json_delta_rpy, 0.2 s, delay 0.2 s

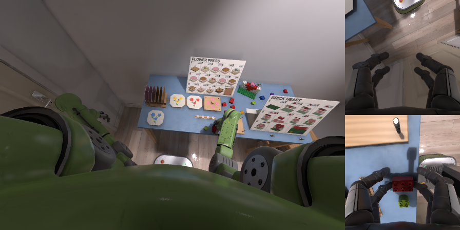R 401 -308 800, 0 0 -100, -100 5 0, 62, tips 18 -39 146, 18 39 147, -18 30 146, -18 -29 146. L 291 473 991, -1 0 -100, -89 45 0, 58, tips 19 37 146, 18 -37 147, -18 -37 147, -18 37 146. Base. Camera 92 7 1666, 41 4 -91, 11 -99 0

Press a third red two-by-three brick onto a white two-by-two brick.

{"right": {"position": {"x": -0.2, "y": -0.5, "z": -0.3}, "middle": {"middle_x": 0.0, "middle_y": 10.3, "middle_z": 2.9}, "ring": {"ring_x": 0.0, "ring_y": -10.3, "ring_z": 2.9}}}
